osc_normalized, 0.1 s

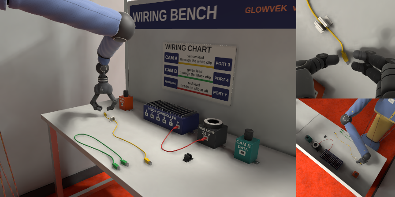R 739 79 41, 0 0 -100, -74 68 0, 28, tips 0 -26 159, 15 25 160, -15 25 160. Base. Camera 36 -1150 518, 63 73 -28, 76 -65 1

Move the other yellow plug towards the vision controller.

[-0.017, -0.063, 0.005, 0.000, 0.001, -0.056, 0.72, 0.000, 0.006, -0.012, 0.000, -0.006, -0.013, 0.000, -0.006, -0.013, 0.000, 0.000, 0.000]
